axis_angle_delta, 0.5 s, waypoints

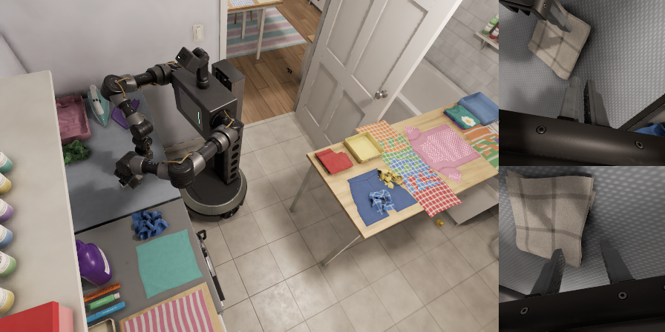R 491 20 883, 28 4 -96, -95 -13 -28, 48. L 574 106 952, -6 -38 -92, -16 92 -37, 8. Base. Camera 675 984 2238, -42 -38 -83, -77 64 9

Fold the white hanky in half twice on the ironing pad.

right position: -0.3 1.0 -0.2; rotation: 0.11 -0.99 -0.13 12.0
left position: 0.9 -6.1 -4.0; rotation: -0.21 0.19 -0.96 13.5; gripper: 0.5
base: 0.0 0.0 0.0
